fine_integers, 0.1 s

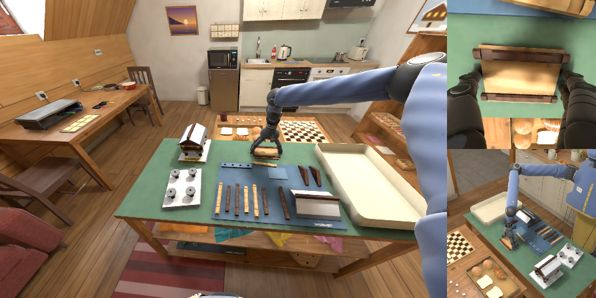R 877 -258 839, 0 1 -100, 8 100 1, 152, tips 0 -93 176, 15 91 178, -15 90 178. Base. Camera 142 -30 1480, 76 5 -65, 4 -100 -2
87746,-25797,83874,1231,31376,139,15230,0,-9296,17601,1517,9073,17797,-1517,9044,17796,0,0,0

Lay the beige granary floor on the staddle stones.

87721,-25828,83610,1245,31383,282,15230,0,-8745,17706,1517,8619,17801,-1517,8590,17800,2,-3,-3
